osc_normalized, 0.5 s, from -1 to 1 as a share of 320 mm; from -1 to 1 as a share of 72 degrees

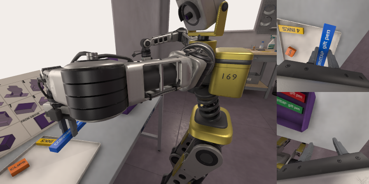R 406 -262 161, 0 0 -100, 59 -81 0, 64. L 420 402 114, 0 1 -100, -97 -23 0, 29. Base. Camera 10 643 438, 42 -82 -40, -90 -44 -3

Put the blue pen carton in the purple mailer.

[0.000, 0.000, 0.000, 0.000, 0.000, 0.000, -0.17, 0.000, -0.448, 0.005, -0.003, -0.001, -0.050, 0.62, 0.000, 0.000, 0.000]
